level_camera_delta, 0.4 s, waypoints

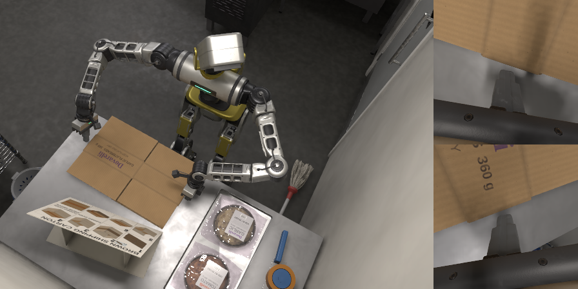R -473 1538 754, -13 92 -36, -48 -38 -79, 0. L -12 1539 495, -22 96 -19, 45 27 85, 0. Base. Camera 1562, 7 90 44, 100 -7 0

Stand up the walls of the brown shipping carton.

R501516500 L500516500 B500500500
